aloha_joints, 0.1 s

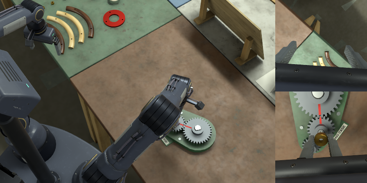R joints 7 29 2 104 -28 49 -87, 453 -268 114, 0 0 -100, -98 -18 0, 29. L joints -16 6 -22 105 -19 69 17, 383 300 250, 0 0 -100, -26 97 0, 108. Torso joints 538. Camera -258 -590 1569, 43 30 -85, 53 -85 -4
[-0.282, 0.097, -0.379, 1.840, -0.335, 1.200, 0.290, 0.98, 0.129, 0.498, 0.035, 1.808, -0.488, 0.856, -1.519, 0.26, 0.538]

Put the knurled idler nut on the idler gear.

[-0.282, 0.097, -0.380, 1.840, -0.335, 1.200, 0.290, 0.98, 0.130, 0.501, 0.034, 1.809, -0.489, 0.851, -1.518, 0.00, 0.538]
